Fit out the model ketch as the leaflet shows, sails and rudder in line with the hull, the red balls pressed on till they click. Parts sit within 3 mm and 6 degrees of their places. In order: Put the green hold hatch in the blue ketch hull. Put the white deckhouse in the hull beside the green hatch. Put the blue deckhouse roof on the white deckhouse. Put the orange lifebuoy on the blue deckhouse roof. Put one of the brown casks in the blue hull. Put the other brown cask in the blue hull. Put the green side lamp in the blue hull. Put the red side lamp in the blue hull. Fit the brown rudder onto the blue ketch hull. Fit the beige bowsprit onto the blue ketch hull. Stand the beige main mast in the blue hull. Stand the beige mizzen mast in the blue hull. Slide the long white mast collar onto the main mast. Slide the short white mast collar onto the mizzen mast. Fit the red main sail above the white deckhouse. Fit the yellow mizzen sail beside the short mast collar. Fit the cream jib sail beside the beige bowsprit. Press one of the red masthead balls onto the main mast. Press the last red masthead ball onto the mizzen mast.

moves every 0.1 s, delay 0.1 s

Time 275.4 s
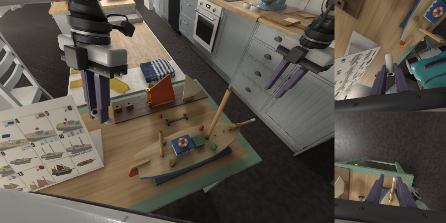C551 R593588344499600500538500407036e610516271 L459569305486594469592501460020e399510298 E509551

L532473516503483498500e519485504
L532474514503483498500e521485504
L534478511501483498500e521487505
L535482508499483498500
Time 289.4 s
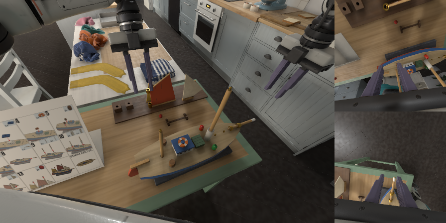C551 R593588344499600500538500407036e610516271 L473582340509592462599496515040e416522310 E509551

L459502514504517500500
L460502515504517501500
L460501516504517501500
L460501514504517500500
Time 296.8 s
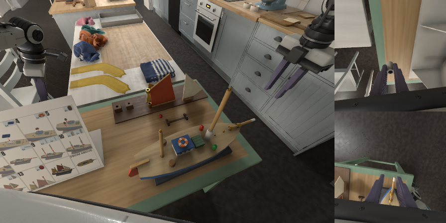C551 R593588344499600500538500407036e610516271 L371604354468593482548499412018e384531292 E509551

L535475499501492499500
L538480496501489499500
L538482493500488499500
L539481491500488498500
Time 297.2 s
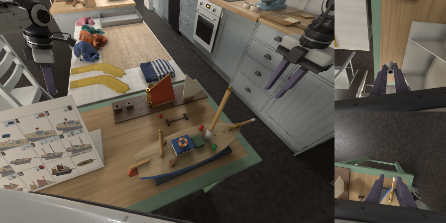C551 R593588344499600500538500407036e610516271 L385595353472594480558500419018e386527294 E509551

L540480491501488498500
L540481491501487499500e509490505
L540482491500487499500e510489506
L540481491500488499500e511487506
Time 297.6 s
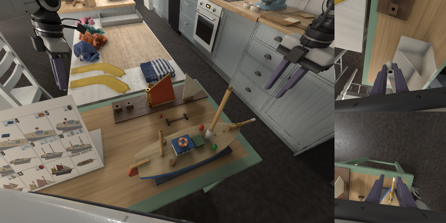C551 R593588344499600500538500407036e610516271 L405585349478595476574501433018e390522296 E509551

L540482491500488498500e511483504
L539482491501488498500e512480503
L539481492501487499500e513483504
L540481492501487499500e514488505
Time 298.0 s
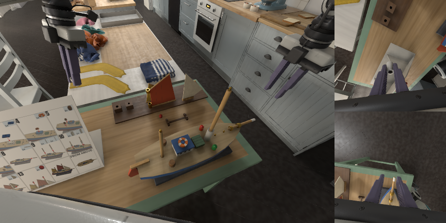C551 R593588344499600500538500407036e610516271 L422577346484595474585500448018e395515298 E509551

L539482491500488498500
L538482488500488498500
L537487481499487499500
L537493475498487500500
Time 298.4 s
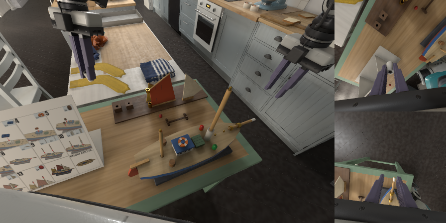C551 R593588344499600500538500407036e610516271 L439570340490596472594499465018e400511299 E509551

L537495474498487500500
L536496473497486499500
L535496473497486499500
L534496474498486500500
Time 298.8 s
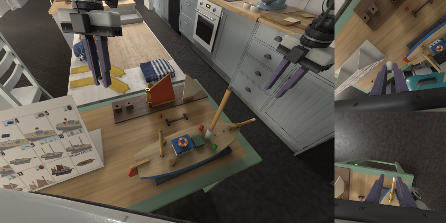C551 R593588344499600500538500407036e610516271 L453568330496595468598499482018e401510300 E509551

L534496475498486500500e506492501
L535496475497486499500e507492501
L535496474497486499500e507493501
L535496474498487499500
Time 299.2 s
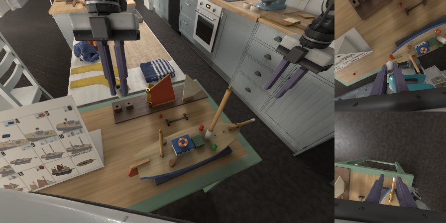C551 R593588344499600500538500407036e610516271 L470567317503594465600499506018e405507300 E509551

L536495474498487499500
L537496473497486500500
L535499472497486500500
L531503472498488499500e508492499
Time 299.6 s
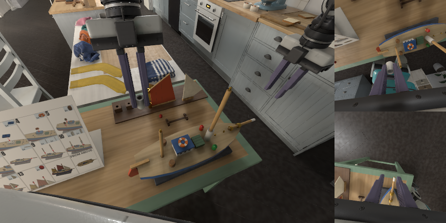C551 R593588344499600500538500407036e610516271 L485565305510592463597500526018e409504301 E509551

L524508476498490499500
L517512481498492499500
L510513489499495499500
L504511496
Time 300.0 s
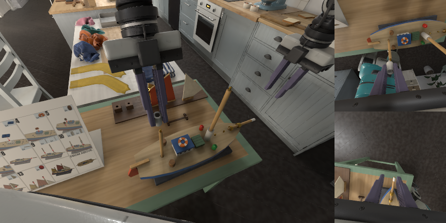C551 R593588344499600500538500407036e610516271 L494570297515592463593500537018e411503302 E509551

L501508499
L500505499
L500502500
hold
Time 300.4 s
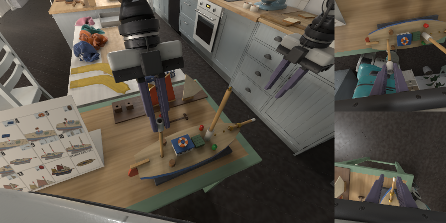C551 R593588344499600500538500407036e610516271 L494572296516592463593499537018e411504302 E509551

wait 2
L500501500
L500502500
L500504500
L500505500
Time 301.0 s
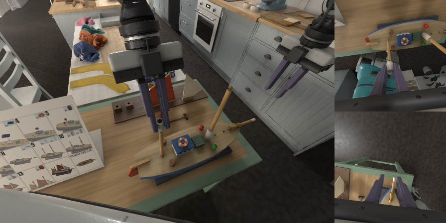C551 R593588344499600500538500407036e610516271 L494573296515592463593499537018e411504302 E509551

L500506500
L500505500
L500503500
L500502500
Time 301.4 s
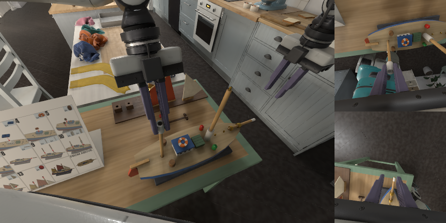C551 R593588344499600500538500407036e610516271 L494575296515592463593499537018e411505303 E509551

hold
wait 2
L500500499
hold
L501500499
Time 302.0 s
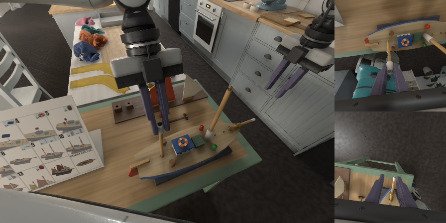C551 R593588344499600500538500407036e610516271 L494575296515592463593499537018e411505303 E509551

L501501500
L500502500
L499503500
L499503500
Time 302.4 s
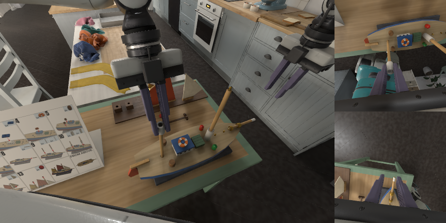C551 R593588344499600500538500407036e610516271 L494576296516592463593499537018e411506303 E509551

L500504500
L501504500
L501503500
hold
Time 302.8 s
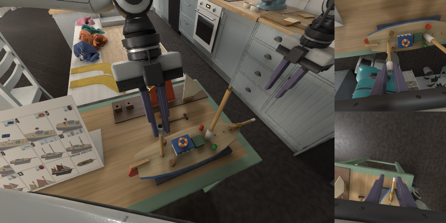C551 R593588344499600500538500407036e610516271 L494577296515592463593499537018e412506303 E509551

hold
hold
L499503500
L499507500
L499510500
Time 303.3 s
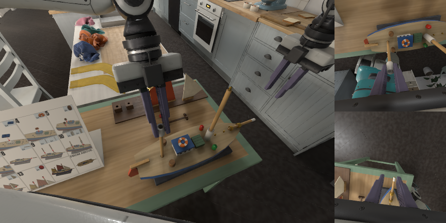C551 R593588344499600500538500407036e610516271 L494579296515592463593499537018e411507304 E509551

L500512500
L500515500e501503502
L500518500e501504502
L500519500e501507503
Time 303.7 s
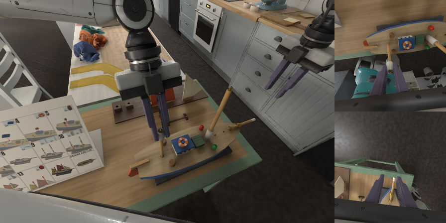C551 R593588344499600500538500407036e610516271 L494585296515592463593499537018e412509305 E509551

L501520500e502508504
L501520500
L501520500
L500520500
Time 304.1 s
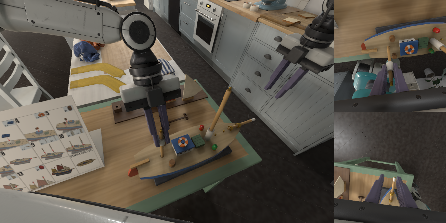C551 R593588344499600500538500407036e610516271 L494593296515591463593500537018e413513306 E509551

L500521500
L500520500
L500518500
L500515500
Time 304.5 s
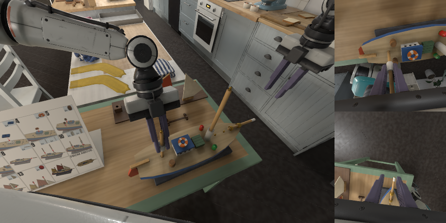C551 R593588344499600500538500407036e610516271 L494602296515591463593499537018e414518308 E509551

L500512500
L500508501
L500506501e502500501
hold
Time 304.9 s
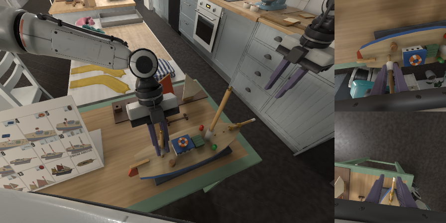C551 R593588344499600500538500407036e610516271 L494607296515592463593499537018e415519309 E509551

L500501500
hold
hold
L500501500
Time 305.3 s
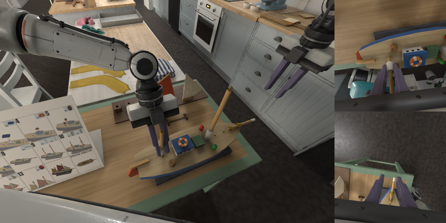C551 R593588344499600500538500407036e610516271 L494608296516592463593499537018e415519309 E509551

L499503501
L499506501
L499508501
L499508500
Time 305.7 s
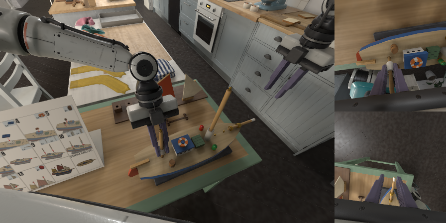C551 R593588344499600500538500407036e610516271 L494610296516591463593499537018e415520309 E509551

L500509500
L500509499
L500509500
L500507500
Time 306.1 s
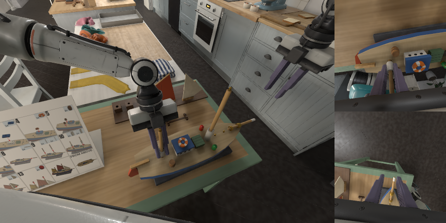C551 R593588344499600500538500407036e610516271 L494613296516592463593499537018e415523310 E509551

L500506500
L500505500
L500504500
L500503500
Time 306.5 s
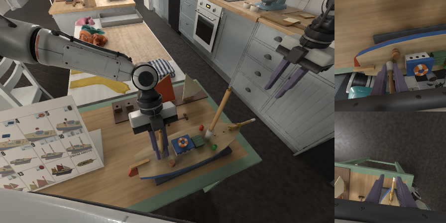C551 R593588344499600500538500407036e610516271 L494616296515592463593499537018e416524310 E509551

L500502501
hold
hold
L500502500500500500516
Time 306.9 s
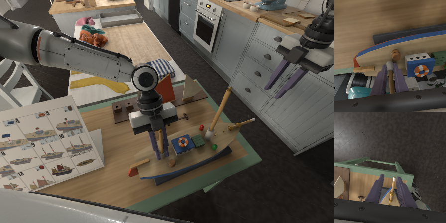C551 R593588344499600500538500407036e610516271 L494616296516591462593499537018e416524310 E509551

hold
hold
hold
hold
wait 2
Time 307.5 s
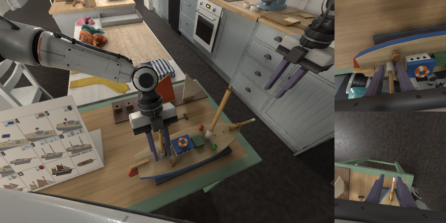C551 R593588344499600500538500407036e610516271 L494617296516591462593499537034e416524310 E509551

hold
L499492505
L497483510
L494474515e493486495
L492468519500501500500
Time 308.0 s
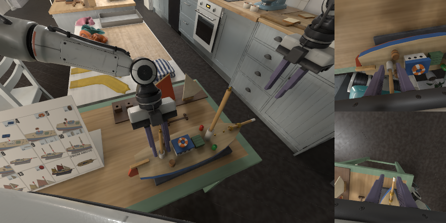C551 R593588344499600500538500407036e610516271 L492610300516591463593499537034e414521309 E509551

L492470522502504500500
L492476522503508500500
L492483523504512500500
L493488525506515501500
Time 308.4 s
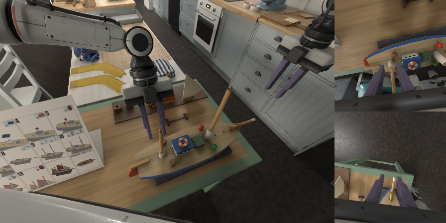C551 R593588344499600500538500407036e610516271 L489599310512593465596497526034e413517308 E509551

L493491526507516501500
L493490526507517500500e510493501
L492490526506517500500e509492501
L493490526506517501495
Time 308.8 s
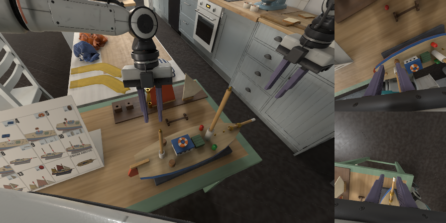C551 R593588344499600500538500407036e610516271 L486594321504596472600496501034e417514308 E509551

L494491525507516501500
L494491524507516500500
L494491525507517500500
L495493527507517500495
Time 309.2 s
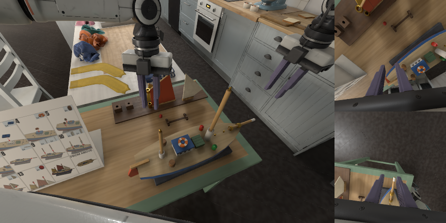C551 R593588344499600500538500407036e610516271 L483590333498598482597498475029e420513309 E509551

L498497528505517499500
L500501529504517498500
L501503530503517498500e511504503
L502502530503517498500
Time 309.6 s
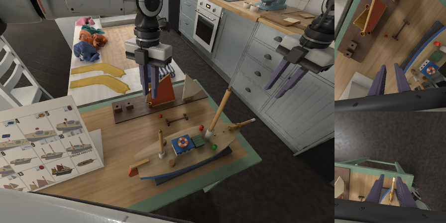C551 R593588344499600500538500407036e610516271 L483590345496599489587498451024e424515310 E509551

L502502530504517497500
L502503530504518497500
L503503531504518497500
L504503530503517498500
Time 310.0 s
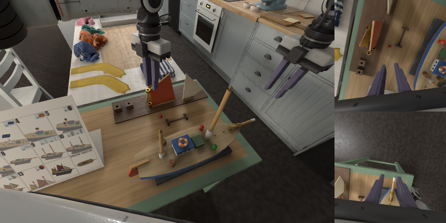C551 R593588344499600500538500407036e610516271 L484591358498600494571497430024e430519312 E509551

L503502530503517498500
L502503530504517497500
L502505530504517497500
L502507528504517498500
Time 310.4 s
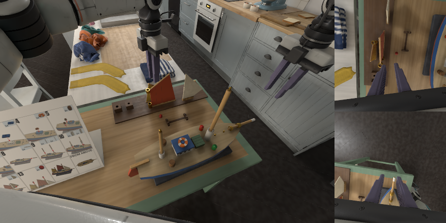C551 R593588344499600500538500407036e610516271 L485592371501600498550498414024e438523313 E509551

L501513522503514499500
L500518515501509499500
L499518508501504500500
L500514503e502504500
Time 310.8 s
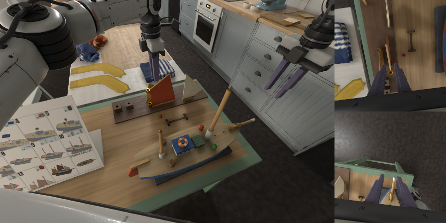C551 R593588344499600500538500407036e610516271 L485599378502600500537499407024e444529314 E509551

L501508500
L501504500500500500500
hold
hold
